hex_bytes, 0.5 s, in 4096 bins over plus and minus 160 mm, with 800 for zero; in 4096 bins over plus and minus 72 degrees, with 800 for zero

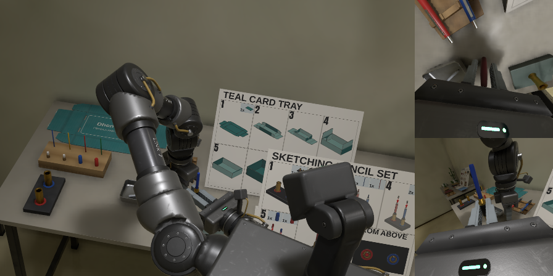R 51 1026 989, -72 0 69, 69 1 72, 10. L 14 1171 1128, 0 100 -1, 71 -1 -70, 28. Base. Camera 1950, 6 65 76, 100 -9 0

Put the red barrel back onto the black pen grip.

800800800800800800F1280F7FB80E800800800C4C800800800
